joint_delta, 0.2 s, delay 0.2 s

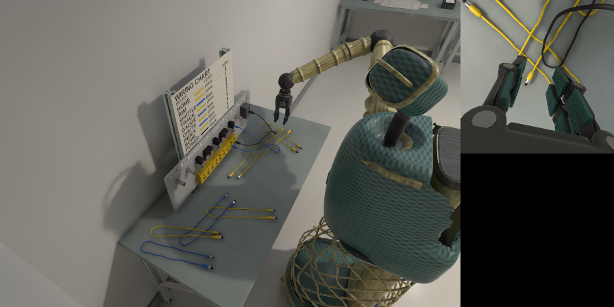R joints 163 70 4 123 -74 -64 125, 544 -450 106, 0 13 -99, 100 -4 0, 42. Torso joints 600. Base. Camera 192 824 1109, 35 -63 -70, -90 -44 -5

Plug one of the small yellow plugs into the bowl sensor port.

R540520439509470521607499 B500500500
